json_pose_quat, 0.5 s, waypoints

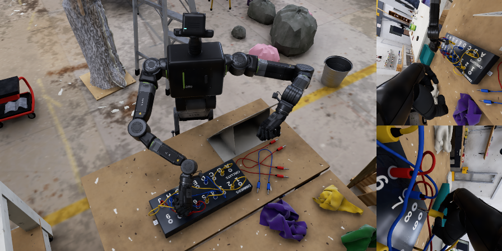R 651 -147 122, 31 -67 -68, 91 42 0, 3, tips 18 33 106, 18 58 108, 7 45 62, -10 43 56, -22 42 51. L 433 301 334, 42 10 -90, -25 97 -1, 16, tips 17 -25 106, 17 -69 108, 7 -44 74, -10 -40 66, -21 -39 59. Base. Camera 1167 -92 1365, -64 2 -77, 7 100 -3
{"right": {"position": [0.651, -0.147, 0.122], "rotation": [0.337, 0.496, 0.771, -0.215], "gripper": 0.003, "thumb": [0.018, 0.033, 0.106], "index": [0.018, 0.058, 0.108], "middle": [0.007, 0.045, 0.062], "ring": [-0.010, 0.043, 0.056], "little": [-0.022, 0.042, 0.051]}, "left": {"position": [0.433, 0.301, 0.334], "rotation": [0.218, -0.124, 0.968, 0.025], "gripper": 0.016, "thumb": [0.017, -0.025, 0.106], "index": [0.017, -0.069, 0.108], "middle": [0.007, -0.044, 0.074], "ring": [-0.010, -0.040, 0.066], "little": [-0.021, -0.039, 0.059]}, "base": [0.000, 0.000, 0.000]}

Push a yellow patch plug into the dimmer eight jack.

{"right": {"position": [0.654, -0.149, 0.110], "rotation": [0.337, 0.496, 0.771, -0.216], "gripper": 0.000, "thumb": [0.020, 0.050, 0.097], "index": [0.022, 0.041, 0.097], "ring": [-0.011, 0.043, 0.055], "little": [-0.021, 0.041, 0.051]}, "left": {"thumb": [0.017, -0.024, 0.107], "ring": [-0.010, -0.041, 0.066]}}
